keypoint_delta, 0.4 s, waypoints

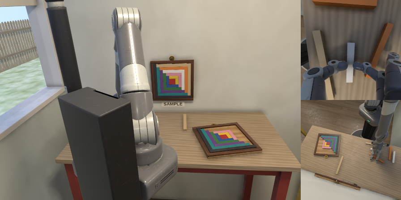R -196 701 1035, -13 99 11, 16 -9 98, 12, tips 0 -20 158, 30 112 167, 0 15 160, -30 117 163. Base. Camera 1573, -3 40 92, 100 6 0

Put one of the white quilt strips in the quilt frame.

R509472500502500512499502488t500503499i500502498m500496498r500496503 B500500500
